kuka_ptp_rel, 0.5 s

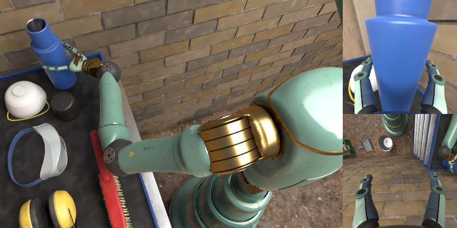R joints 130 -2 -83 54 121 -115 -25, 353 60 1387, 0 0 -100, 0 100 0, 83, tips 0 -50 96, 0 49 97. L joints 25 46 -23 86 142 62 -4, 490 457 1100, 64 77 0, 77 -64 0, 80, tips 0 46 97, 0 -44 98. Torso joints 506. Camera -103 346 1741, 42 -19 -89, -35 -94 4

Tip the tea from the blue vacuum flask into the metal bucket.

L: GRIP(71.0)
L: SET_thumb({thumb_x 0.0, thumb_y -6.7, thumb_z 0.2})
L: SET_index({index_x 0.0, index_y 4.3, index_z 0.5})
